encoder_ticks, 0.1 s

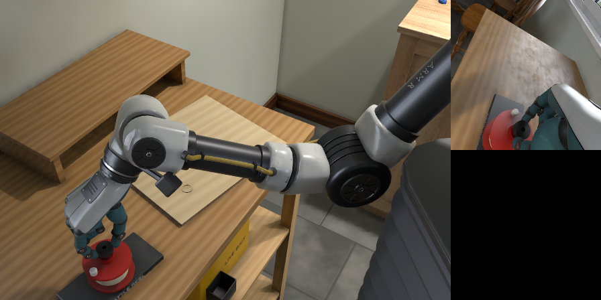R joints 26 0 85 17 -78 -27, 566 -178 909, 0 0 -100, 88 48 0, 11, tips 15 28 124, 15 65 125, 7 45 63, -10 43 56, -22 42 51. Torso joints 435. Camera 433 301 1548, -9 -73 -68, -99 12 1
2340,2046,3018,2240,1162,1739,11,15,28,124,15,65,125,7,45,63,-10,43,56,-22,42,51,435

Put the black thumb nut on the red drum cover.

2340,2045,3021,2240,1160,1740,0,16,32,123,16,61,124,7,45,64,-11,43,56,-22,42,51,435
